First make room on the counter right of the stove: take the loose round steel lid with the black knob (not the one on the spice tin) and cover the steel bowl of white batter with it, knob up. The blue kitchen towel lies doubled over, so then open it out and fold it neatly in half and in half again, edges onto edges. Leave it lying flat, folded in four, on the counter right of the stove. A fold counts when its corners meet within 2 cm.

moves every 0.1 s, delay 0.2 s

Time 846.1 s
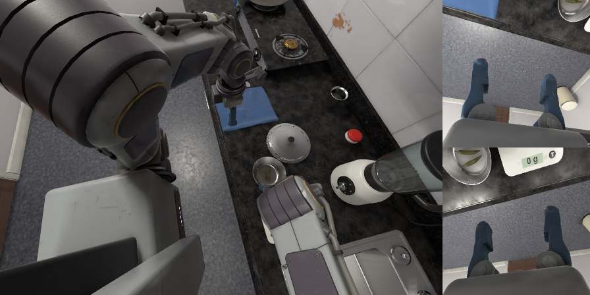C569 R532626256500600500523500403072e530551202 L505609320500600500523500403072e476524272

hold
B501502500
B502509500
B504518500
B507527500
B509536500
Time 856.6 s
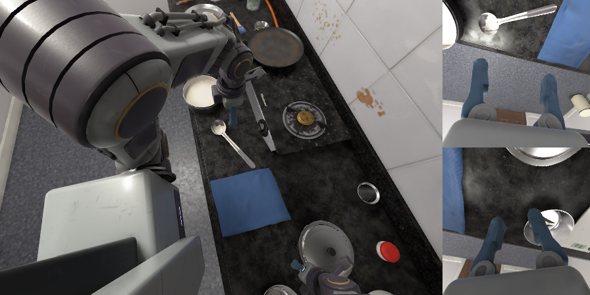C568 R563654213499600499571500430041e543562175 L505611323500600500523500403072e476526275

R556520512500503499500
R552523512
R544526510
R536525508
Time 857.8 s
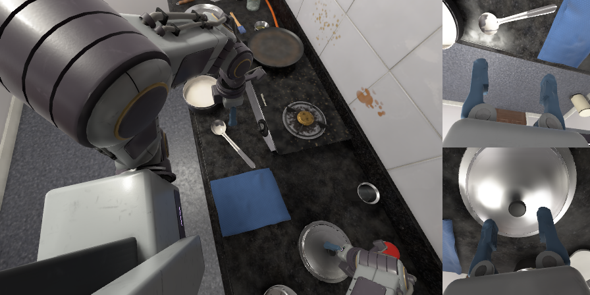C568 R596669220500600500568500427054e544588198 L505611323500600500523500403072e476526275

R501505500
R501511499500500500495
R501520499
R501525499500500500485
R501522499
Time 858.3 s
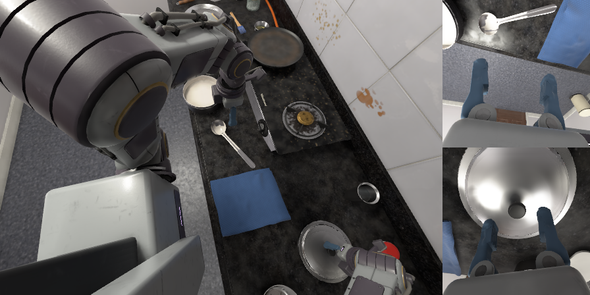C568 R596671220500600500568500427054e544591199 L505611323500600500523500403072e476526275

R501516500
hold
R500504500
R500502500
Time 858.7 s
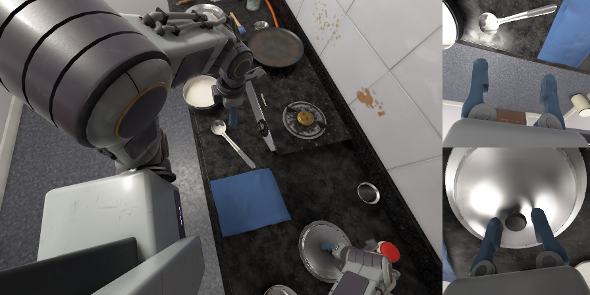C568 R596678220499600500568500427039e542598200 L505611323500600500523500403072e476526275

R500501500500500500461
R500500500
R500499500
hold
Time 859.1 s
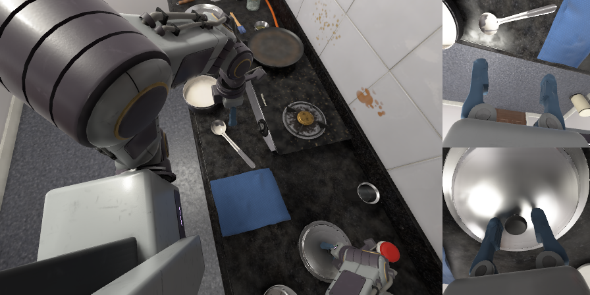C568 R596679220499600500568500427039e542599200 L505611323500600500523500403072e476526275

hold
hold
hold
hold
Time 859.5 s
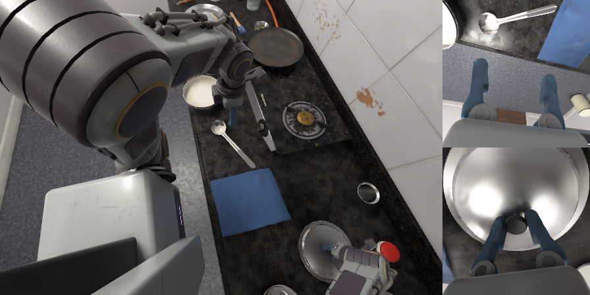C568 R596679220500600500568500427023e542598200 L505611323500600500523500403072e476526275

hold
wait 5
R500498500
R500493500
R499485500
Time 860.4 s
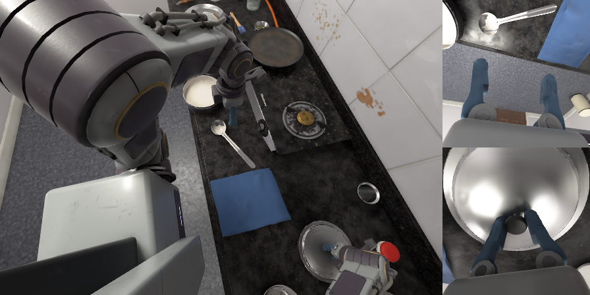C568 R596678220500600500568500427023e542598200 L505611323500600500523500403072e476526275

R495475500
R489468499
R475466496500499500500
R462468493e506448461
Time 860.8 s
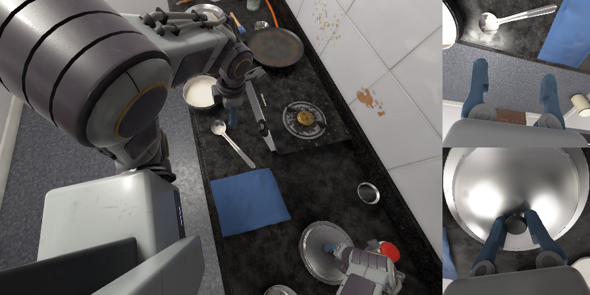C568 R595672220500600500568500427023e544589197 L505611323500600500523500403072e476526275

R449471490500497500500
R441473489500497501500
R438474488500496501500
R437476487
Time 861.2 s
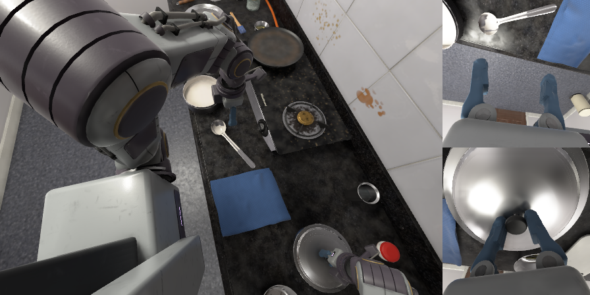C568 R580662217501600500570499428023e546572184 L505611323500600500523500403072e476526275

R436477486500497501500
R436477486500497501500
R438478486500497501500
R442479487
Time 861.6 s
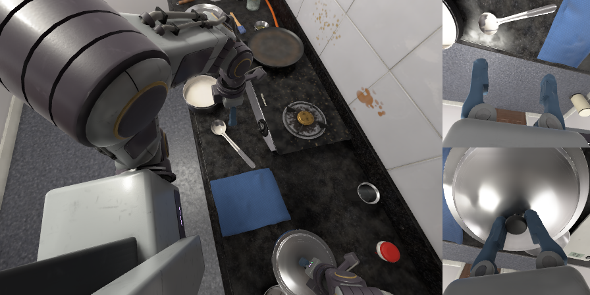C568 R559654213502600500572499431023e542561171 L505611323500600500523500403072e476526275

R453484489500498501500
R466488492e493492488
R481493495
hold
